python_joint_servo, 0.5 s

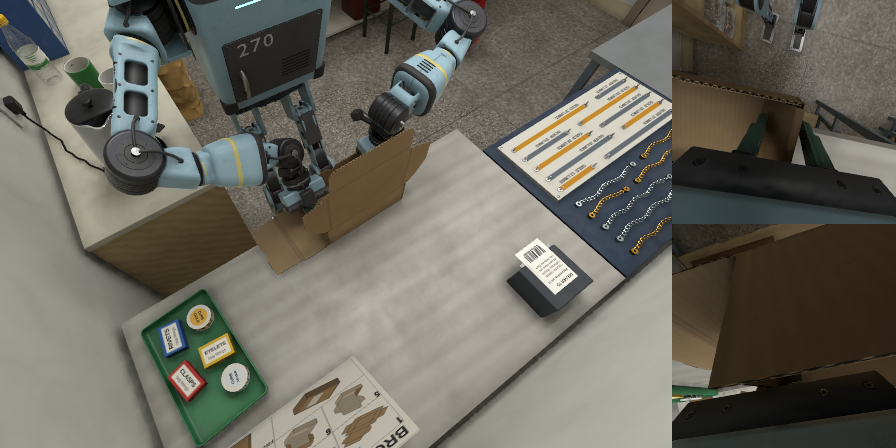R joints 95 30 -116 114 25 -72 105, 471 -112 25, 60 2 -80, -3 100 0, 3. L joints 85 33 -88 107 75 -85 76, 392 113 43, -13 -4 -99, -4 100 -3, 45. Torso joints 467. Base. Camera 863 -266 816, -41 22 -88, 51 86 -3
right.servo_j([1.664, 0.521, -2.018, 1.997, 0.440, -1.255, 1.832])
right.gripper.move(0.003)
left.servo_j([1.477, 0.577, -1.540, 1.869, 1.310, -1.482, 1.332])
left.gripper.move(0.045)
torso.move(0.467)
base.move(0.000, 0.000, 0.000)

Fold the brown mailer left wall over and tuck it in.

right.servo_j([1.651, 0.512, -2.024, 1.988, 0.417, -1.263, 1.847])
right.gripper.move(0.000)
left.servo_j([1.457, 0.550, -1.557, 1.796, 1.319, -1.496, 1.296])
left.gripper.move(0.021)
